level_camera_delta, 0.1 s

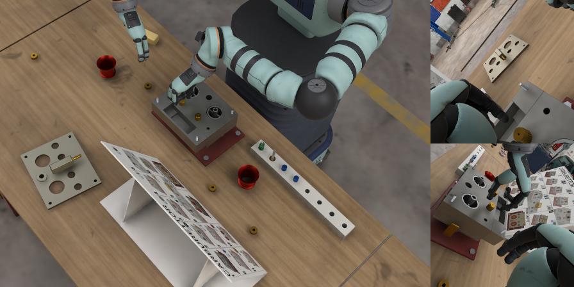R -131 1177 977, 1 100 0, 38 0 -92, 54, tips 13 6 105, 18 73 105, 3 72 105. L -14 1214 843, 0 100 0, 82 0 57, 17, tips 13 -19 105, 13 -60 106, 5 -37 62. Base. Camera 2143, 5 86 50, 100 -6 0

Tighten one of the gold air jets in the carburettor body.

R500500500500500500501t500500500i500500500m500500500 L500499502500497500499t500500500i500500500m500500500 B500500500
